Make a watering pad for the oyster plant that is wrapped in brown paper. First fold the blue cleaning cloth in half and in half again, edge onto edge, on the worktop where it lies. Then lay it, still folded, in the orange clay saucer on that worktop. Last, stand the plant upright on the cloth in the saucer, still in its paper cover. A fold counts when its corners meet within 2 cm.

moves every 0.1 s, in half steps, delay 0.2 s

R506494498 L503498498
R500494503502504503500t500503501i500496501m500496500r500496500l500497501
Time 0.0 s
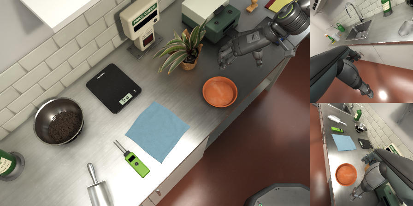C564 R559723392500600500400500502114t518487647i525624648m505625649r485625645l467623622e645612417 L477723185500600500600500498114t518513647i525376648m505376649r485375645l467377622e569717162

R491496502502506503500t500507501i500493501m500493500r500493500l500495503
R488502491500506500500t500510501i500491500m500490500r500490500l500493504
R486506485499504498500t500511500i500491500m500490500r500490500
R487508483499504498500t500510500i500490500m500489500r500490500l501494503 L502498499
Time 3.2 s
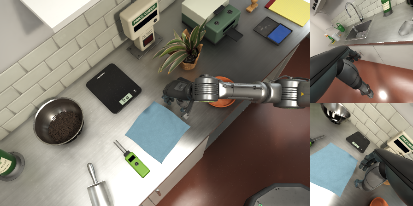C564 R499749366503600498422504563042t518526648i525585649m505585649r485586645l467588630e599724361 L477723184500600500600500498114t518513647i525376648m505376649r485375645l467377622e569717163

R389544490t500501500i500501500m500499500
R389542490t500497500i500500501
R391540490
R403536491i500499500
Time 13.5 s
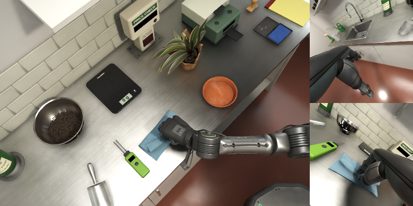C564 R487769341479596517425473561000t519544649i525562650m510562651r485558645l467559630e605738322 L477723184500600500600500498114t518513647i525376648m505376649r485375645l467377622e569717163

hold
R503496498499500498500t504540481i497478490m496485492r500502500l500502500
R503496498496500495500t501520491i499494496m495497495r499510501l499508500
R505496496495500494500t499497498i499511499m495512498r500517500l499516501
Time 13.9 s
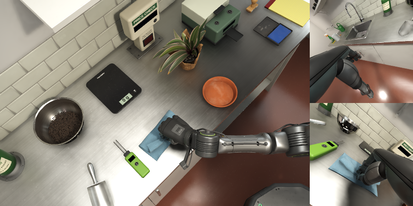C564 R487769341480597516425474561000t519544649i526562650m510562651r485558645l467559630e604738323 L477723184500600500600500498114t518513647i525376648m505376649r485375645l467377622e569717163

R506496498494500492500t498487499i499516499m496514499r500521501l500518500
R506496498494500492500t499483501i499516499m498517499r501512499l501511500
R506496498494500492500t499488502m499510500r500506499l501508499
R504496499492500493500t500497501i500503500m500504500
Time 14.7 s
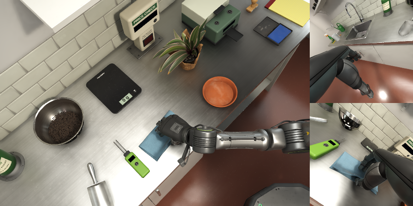C564 R489769340488599509423485563031t518531648i525580649m505580649r485580644l467582630e601736325 L477723184500600500600500498114t518513647i525376648m505376649r485375645l467377622e569717163

R506496495495500494500
R514496492496500495500
R523498485
R531498478
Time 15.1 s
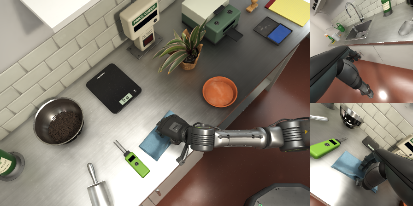C564 R489768339493600506423490563030t518531648i525579649m505580649r485580644l467582630e599735327 L477723184500600500600500498114t518513647i525376648m505376649r485375645l467377622e569717163

R532496476
R529492478
R525486481
R519476485
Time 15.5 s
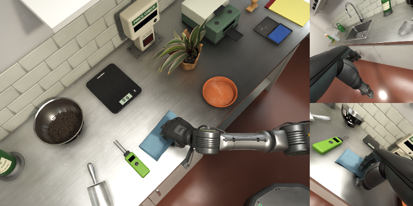C564 R494768335493600506423491563030t518531648i525579649m505580649r485580644l467582630e602737324 L477723184500600500600500498114t518513647i525376648m505376649r485375645l467377622e569717163

R511466489
R502456493
R489452496499500498500
R463460501495500494500
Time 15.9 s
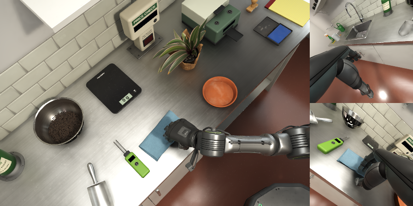C564 R497764333493600506423491563030t518531648i525579649m505580649r485580644l467582630e604738321 L477723184500600500600500498114t518513647i525376648m505376649r485375645l467377622e569717163

R438474505493500490500
R420486508491500489500
R416490509491500489500
R415490507490500490500
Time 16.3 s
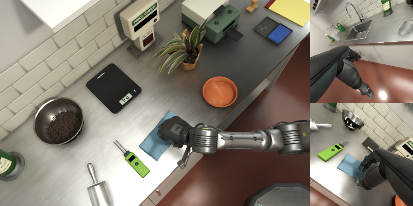C564 R490758333497600503423496563030t518531648i525579649m505580649r485580644l467582630e596734324 L477723184500600500600500498114t518513647i525376648m505376649r485375645l467377622e569717163

R420490508491500492500
R445492504
R474494502
hold
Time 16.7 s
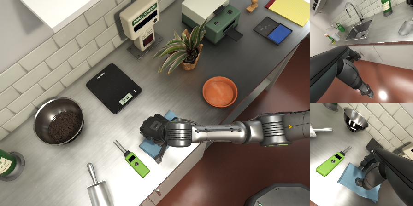C564 R475757334504600497423505563030t518531648i525579649m505580649r485580644l467582630e579724328 L477723184500600500600500498114t518513647i525376648m505376649r485375645l467377622e569717163

hold
hold
R502500499500484500500t500499500i500502500m500502500r500502500l500502500
R502502499499468498500t500495500i500505500m500505500r500505500l500506500
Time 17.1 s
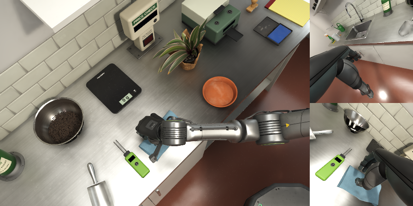C564 R473757334504600497423505563030t518531648i525579649m505580649r485580644l467582630e576721329 L477723184500600500600500498114t518513647i525376648m505376649r485375645l467377622e569717163

R502502499500456497500t500493500i500507500m500507500r500506500l500507500
R503500500500454497500r500505500
R503500498499454498500
R503500498499454498500
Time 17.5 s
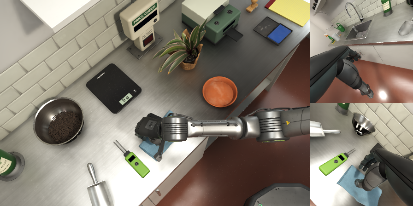C564 R473757334506600498412506548042t518526648i525585649m505585649r485586644l467589630e577722331 L477723184500600500600500498114t518513647i525376648m505376649r485375645l467377622e569717163

R503500498499454498500
R503500498499454498500
R503500498499454498500
R503500498499454498500
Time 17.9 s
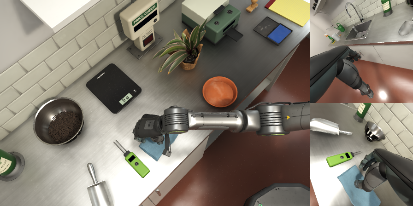C564 R473758333507600500402507521044t518525648i525587649m505587649r485588644l467589630e578721336 L477723184500600500600500498114t518513647i525376648m505376649r485375645l467377622e569717163

R502500496500454500500
R503500498500454500500
R503500498499454498500
R503500498499454498500
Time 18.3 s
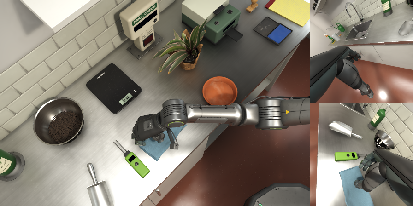C564 R473758333508600503401508493044t518525648i525587649m505587649r485588644l467589630e578720341 L477723184500600500600500498114t518513647i525376648m505376649r485375645l467377622e569717163

R502500496499454498500
R502500496499454498500
R502500496499454498500
R503500498499454498500
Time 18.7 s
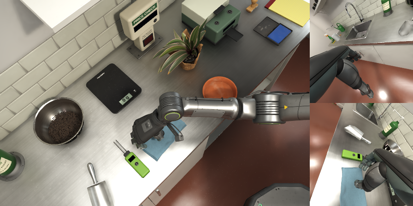C564 R473759333508600505407509465044t518525648i525587649m505587649r485588644l467589630e576717345 L477723184500600500600500498114t518513647i525376648m505376649r485375645l467377622e569717163

R503500498499454498500
R503498498499454498500
R505500496500454497500
R505500496500458497500
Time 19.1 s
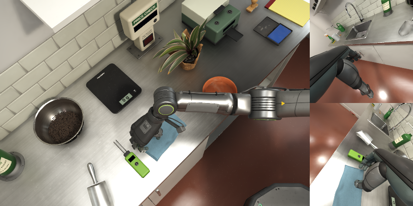C564 R473759332508599507421510440044t518525648i525587649m505587649r485588644l467589630e572713347 L477723184500600500600500498114t518513647i525376648m505376649r485375645l467377622e569717163

R503498498499470498500
hold
R502496499500496500500
hold
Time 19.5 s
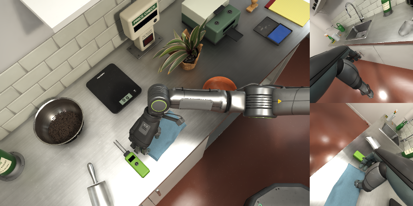C564 R473760332507599508437511423044t518525648i525587649m505587649r485588644l467589630e567708347 L477723184500600500600500498114t518513647i525376648m505376649r485375645l467377622e569717163

hold
R498514484
R493528470
R493538468
R496536478
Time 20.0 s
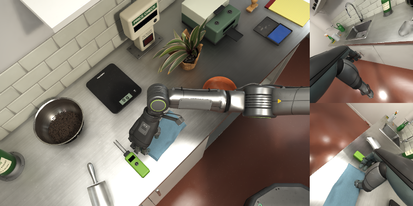C564 R473760332507599509437511423044t518525648i525587649m505587649r485588644l467589630e567707347 L477723185500600500600500498114t518513647i525376648m505376649r485375645l467377622e569717163

R500532490
R503528498
R504524499
R504520499
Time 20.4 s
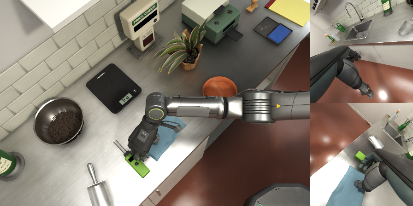C564 R472767327508599509437512423045t518525648i525587649m505587649r485588644l467589630e565708342 L477723184500600500600500498114t518513647i525376648m505376649r485375645l467377622e569717163

R503514498
hold
Ri500501501
hold
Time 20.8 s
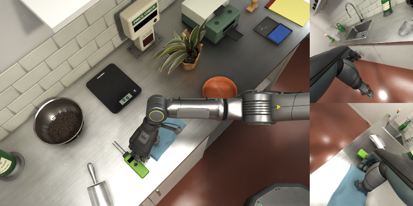C564 R472771327507599509437511423044t518524648i525586649m505586649r485588644l467589630e565708341 L477722184500600500600500498114t518513647i525376648m505376649r485375645l467377622e569717163

Ri500502501
Rt500504499i500500501m500499500r500499500l500498500
Rt500506499i500497500m500495500r500495500l500495500
Rt500506500i500496500l500495500
Ri500495500m500495500r500495500l500495500
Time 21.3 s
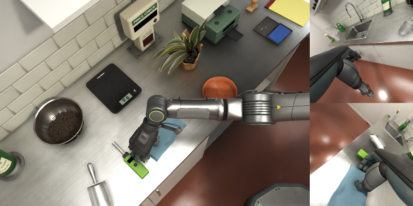C564 R472771327507599508437511423044t518524648i525584649m505586649r485588644l467589630e565708341 L477723184500600500600500498114t518513647i525376648m505376649r485375645l467377622e569717163

Rt500503500i500495500m500495500r500495500l500495500
Rt500504500i500495500m500495500l501495500
Rt500505500i500494500m500495500r500495500l501495500
Ri500495500m500495500r500495500l500495500
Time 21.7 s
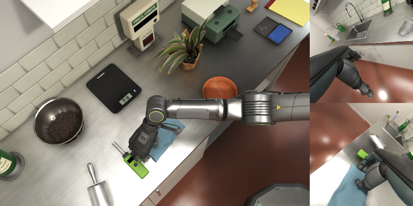C564 R471771327507599508437511423033t518530648i525580649m505580649r485581644l467582630e565708341 L477723184500600500600500498114t518513647i525376648m505376649r485375645l467377622e569717163

Rt500505500i500494500m500495500l500495500
Rt500505500i500494500m500495500r500495500l500495500
Rt500506500i500494500m500495500r500495500l500495500
Rt500506500i500494500m500495500r500495500l500495500
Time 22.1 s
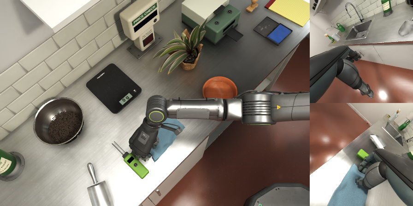C564 R471771327507599508437511423023t518534648i525575649m505574649r485575644l467576630e565708341 L477723184500600500600500498114t518513647i525376648m505376649r485375645l467377622e569717163

Rt500507500i500493500m500495500r500495500l500495500
Rt500508499i500493499m500494499r500495500l500495500
Rt501504499i500492499m500494499r500495500l500495500
Ri500493499m500494500r500495500l500495500
